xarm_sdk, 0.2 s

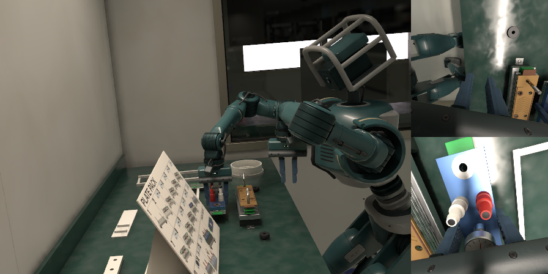R 485 -35 821, 0 0 -100, 100 1 0, 52. L 262 124 936, 0 0 -100, 97 -23 0, 22. Base. Camera 461 1409 1365, 3 -98 -21, -100 -1 -8
right.set_servo_cartesian([484.9, -34.8, 821.3, 179.9, 0.0, 90.6])
right.set_gripper_position(400)
left.set_servo_cartesian([261.8, 124.4, 936.0, -180.0, 0.0, 76.5])
left.set_gripper_position(167)
base.move(0.0, 0.0, 0.0)

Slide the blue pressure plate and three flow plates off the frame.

right.set_servo_cartesian([483.8, -35.3, 808.5, 180.0, 0.1, 90.6])
right.set_gripper_position(323)
left.set_servo_cartesian([261.4, 124.4, 936.0, -180.0, 0.0, 76.5])
base.move(-0.2, -0.1, 0.0)
